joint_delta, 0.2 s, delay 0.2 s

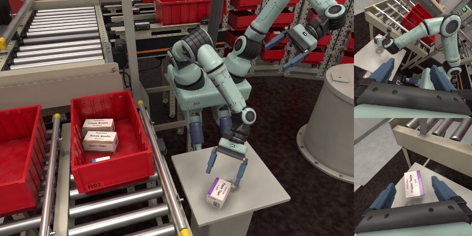R joints -7 46 6 98 77 -59 132, 506 -200 96, 52 -53 -67, -72 -70 0, 94. L joints -5 0 0 100 37 77 104, 302 67 415, -5 -83 -55, -91 -19 37, 94. Torso joints 280. Camera 1016 -523 787, -76 23 -60, 29 96 0

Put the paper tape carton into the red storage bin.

R501512499492498501505500
